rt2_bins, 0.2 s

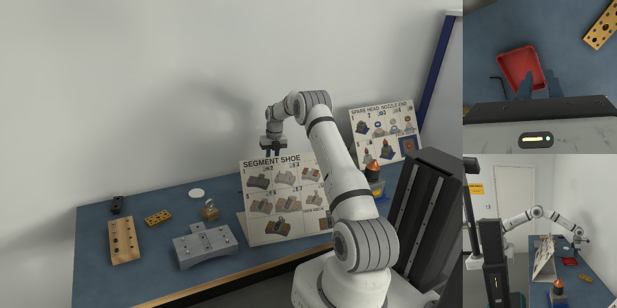R -139 -668 116, 0 -1 -100, -96 28 0, 24. Base. Camera 554 340 806, -39 -79 -47, -90 44 0

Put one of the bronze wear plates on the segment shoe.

0 128 128 128 128 128 128 199 94 129 131
